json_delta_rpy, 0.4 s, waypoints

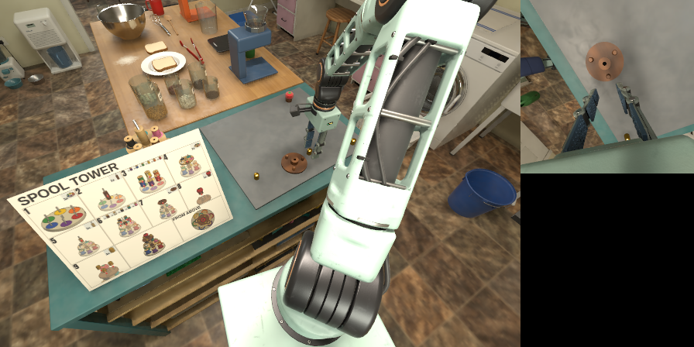R 458 -223 82, 0 1 -100, 100 6 0, 42. Base. Head -18 54. Camera -11 111 696, 56 -17 -81, -30 -95 0

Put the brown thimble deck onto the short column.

{"arm": {"position": {"x": 0.4, "y": 1.5, "z": 0.2}, "rotation": {"roll": -0.1, "pitch": 0.0, "yaw": 0.0}}, "base": {"forward": 3.2, "left": 41.8, "turn_left": 0.0}, "head": {"pan": 0.1, "tilt": 0.0}}
